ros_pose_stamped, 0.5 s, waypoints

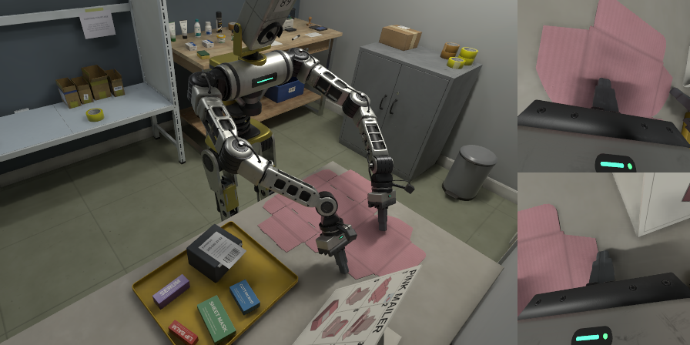R 678 -164 876, 55 -4 -83, -2 -100 3, 0. L 658 71 878, 48 -30 -82, -1 -94 34, 0. Base. Camera 927 -754 1684, -58 53 -62, 65 76 4
right_pose: {position: {x: 0.6779, y: -0.1643, z: 0.8756}, orientation: {x: 0.957, y: -0.003, z: 0.290, w: 0.018}}
right_gripper: {position: 0.0000}
left_pose: {position: {x: 0.6584, y: 0.0709, z: 0.8781}, orientation: {x: 0.954, y: 0.040, z: 0.244, w: 0.169}}
left_gripper: {position: 0.0000}
base: {forward: 0.0000, left: 0.0000, turn_left: 0.000}

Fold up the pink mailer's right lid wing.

right_pose: {position: {x: 0.6788, y: -0.1524, z: 0.8987}, orientation: {x: 0.955, y: -0.026, z: 0.286, w: -0.075}}
right_gripper: {position: 0.0002}
left_pose: {position: {x: 0.6582, y: 0.0707, z: 0.8707}, orientation: {x: 0.955, y: 0.040, z: 0.240, w: 0.168}}
base: {forward: 0.0001, left: 0.0001, turn_left: 0.000}
